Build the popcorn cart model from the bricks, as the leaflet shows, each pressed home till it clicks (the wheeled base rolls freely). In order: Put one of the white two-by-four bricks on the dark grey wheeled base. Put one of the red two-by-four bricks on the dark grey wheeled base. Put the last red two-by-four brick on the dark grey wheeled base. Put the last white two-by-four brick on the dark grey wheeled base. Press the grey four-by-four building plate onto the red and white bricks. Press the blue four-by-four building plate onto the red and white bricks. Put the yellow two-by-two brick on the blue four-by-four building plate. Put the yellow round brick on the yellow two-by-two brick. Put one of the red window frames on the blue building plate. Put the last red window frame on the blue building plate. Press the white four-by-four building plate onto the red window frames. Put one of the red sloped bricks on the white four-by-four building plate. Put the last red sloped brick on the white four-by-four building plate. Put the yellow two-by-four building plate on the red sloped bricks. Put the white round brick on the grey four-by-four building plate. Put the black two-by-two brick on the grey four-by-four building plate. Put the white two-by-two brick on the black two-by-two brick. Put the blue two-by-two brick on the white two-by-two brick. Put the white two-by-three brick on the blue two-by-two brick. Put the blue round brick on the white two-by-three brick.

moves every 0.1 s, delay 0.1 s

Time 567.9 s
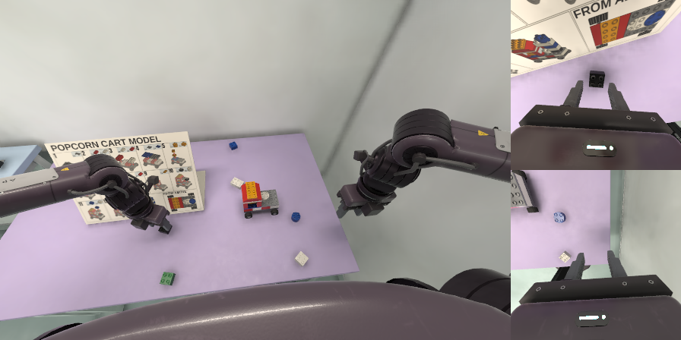C553 R564626305500600500599500513043e624543265 L418657308500600500597500477047e374551261

hold
L501499500
L502499500
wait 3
L501508500
L502516501500501500500
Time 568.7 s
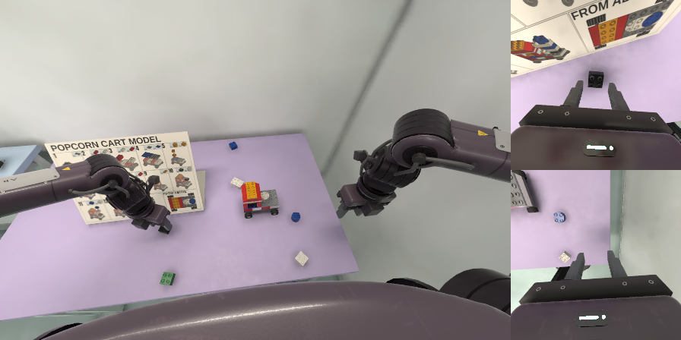C553 R564626305500600500599500513043e624543265 L418657308500600500597500477047e374551261

L501518500
L500515500
L499509499
hold
hold
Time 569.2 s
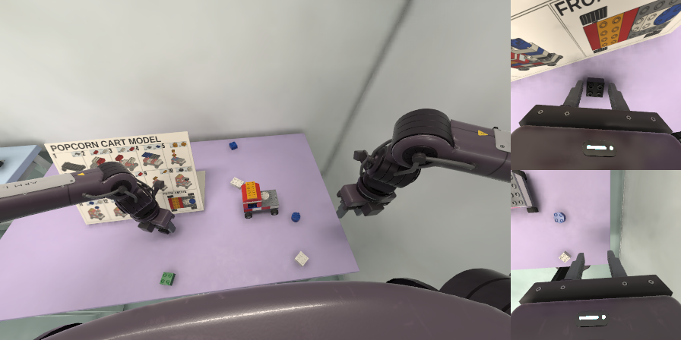C553 R564626305500600500599500513043e624543265 L419665308500600500597500476047e376554264

L500499499500500500470
hold
hold
hold
hold
hold
